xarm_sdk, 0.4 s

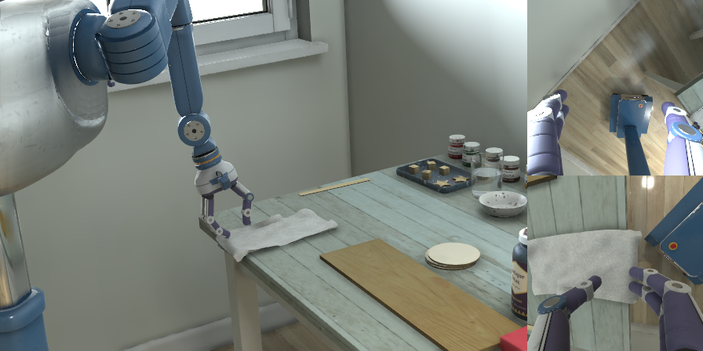R 433 -235 44, 6 -28 -96, -69 69 -24, 38, tips 0 -28 146, 12 27 147, -12 27 147. L 659 225 307, 0 0 -100, 0 -100 0, 126, tips 0 75 145, 12 -74 147, -12 -74 147. Camera -1117 -874 759, 88 32 -34, 31 -95 -8
right.set_servo_cartesian([432.7, -235.2, 43.9, -166.1, -8.7, -137.2])
right.set_gripper_position(255)
right.move_thumb(0.0, -27.8, 145.7)
right.move_index(11.5, 27.4, 146.8)
right.move_middle(-11.5, 26.6, 147.0)
left.set_servo_cartesian([658.8, 225.1, 306.8, -179.9, 0.1, 0.1])
left.set_gripper_position(850)
left.move_thumb(0.0, 75.2, 145.4)
left.move_index(11.5, -74.1, 146.5)
left.move_middle(-11.5, -74.1, 146.5)

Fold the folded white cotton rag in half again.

right.set_servo_cartesian([426.0, -227.7, 33.7, -162.3, -6.9, -137.0])
right.set_gripper_position(256)
right.move_thumb(0.0, -28.5, 145.8)
right.move_index(11.5, 27.3, 146.9)
right.move_middle(-11.5, 26.5, 147.0)
left.set_servo_cartesian([659.1, 225.2, 306.8, -179.9, 0.0, 0.1])
